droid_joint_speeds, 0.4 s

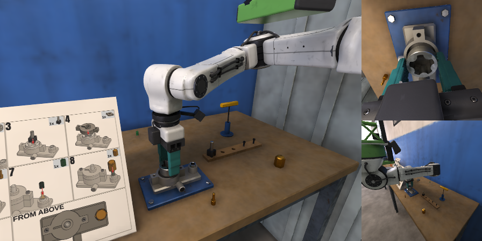R joints 11 89 -103 132 81 -81 21, 614 292 75, 0 0 -100, 98 19 0, 52. Torso joints 410. Base. Camera 218 384 364, 88 -29 -37, -31 -95 -2

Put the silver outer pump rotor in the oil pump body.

[-0.02, 0.00, -0.01, -0.01, 0.00, 0.01, -0.16, 0.56, 0.000, 0.000, 0.000, 0.000]
